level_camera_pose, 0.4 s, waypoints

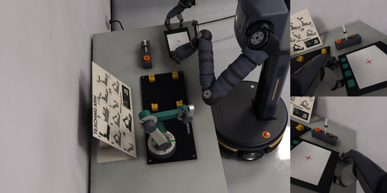R -6 1559 1573, 4 95 -30, -100 3 -3, 42, tips 13 19 125, 20 75 126, 4 75 125, -12 76 122, -27 78 109. L 23 1558 1357, -4 95 30, 97 -3 24, 42, tips 13 -19 125, 20 -76 126, 4 -76 125, -12 -76 122, -27 -78 109. Base. Camera 1625, -9 81 57, 99 12 0
R499890643504595470400503497042t500500500i500500500m500500500r500500500l500500500 L506889589496595530597497524042t500500500i500500500m500500500r500500500l500500500 B500500500

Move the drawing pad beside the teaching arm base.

R499887642504595469400503496043t506499500i501499500m500500499 L506886590496595531597497523042t506501500i502501500m500500499
